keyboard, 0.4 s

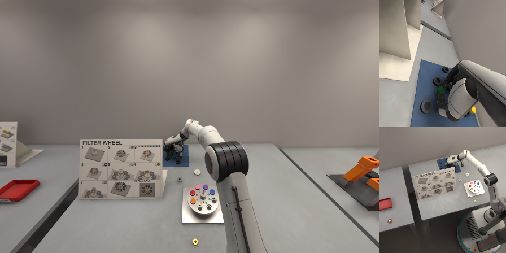R -115 611 697, 0 100 0, -91 0 42, 7, tips 24 45 154, 25 86 156, 9 61 96, -14 57 86, -30 57 77. Base. Camera 629, 0 47 88, 100 0 0

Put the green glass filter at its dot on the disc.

> r4 x7 index 0 -1 0 middle 0 1 -4 ring 1 0 -4 little -1 1 -3
